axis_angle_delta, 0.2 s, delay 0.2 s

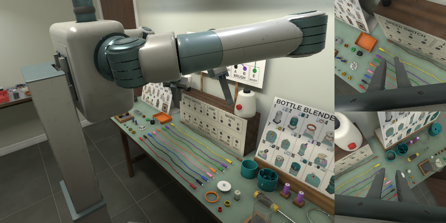R 510 -205 1206, 21 -26 -94, -63 -77 7, 28. L 523 172 1094, 35 38 -86, 60 -80 -11, 21. Camera -159 -741 1592, 49 74 -45, 81 -58 -7

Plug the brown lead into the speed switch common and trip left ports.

right position: 2.3 -2.6 -7.4; rotation: -0.23 -0.41 -0.88 10.9
left position: 4.6 -2.2 -10.6; rotation: 0.33 -0.62 0.72 12.5
